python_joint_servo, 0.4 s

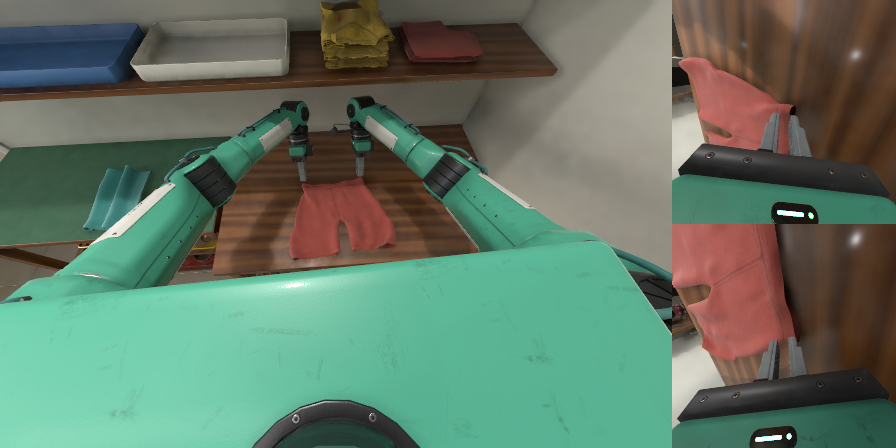R joints 57 11 -56 46 62 -109 -61, 648 -154 811, -47 1 -88, 88 0 -47, 14. L joints 63 1 -71 36 75 -102 117, 648 54 812, -47 0 -88, 88 -11 -47, 14. Torso joints 696. Base. Camera 120 -7 1466, 44 -5 -90, -11 -99 0
right.servo_j([0.992, 0.188, -0.979, 0.798, 1.087, -1.896, -1.070])
right.gripper.move(0.014)
left.servo_j([1.103, 0.020, -1.233, 0.629, 1.307, -1.783, 2.046])
left.gripper.move(0.014)
torso.move(0.696)
base.move(0.000, 0.000, 0.000)

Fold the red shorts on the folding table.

right.servo_j([0.916, 0.348, -0.986, 1.095, 1.167, -1.885, -0.781])
right.gripper.move(0.021)
left.servo_j([1.092, 0.058, -1.259, 0.773, 1.274, -1.768, 2.001])
left.gripper.move(0.019)
